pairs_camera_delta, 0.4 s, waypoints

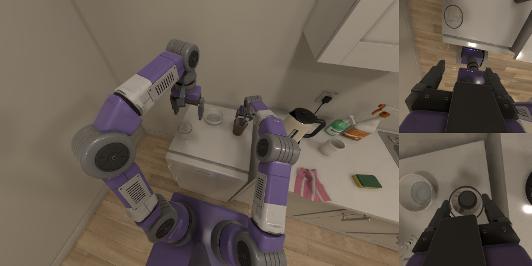R 286 -103 864, 12 19 97, 96 23 -16, 78. L -45 -81 544, 0 58 81, 96 23 -16, 94. Camera 1659, 0 -58 -81

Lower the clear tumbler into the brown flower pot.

R: position x=+0 y=+18 z=+23 rotation rx=-0.1 ry=+0.1 rz=+0.0 grip=-6 | L: position x=+0 y=+0 z=+0
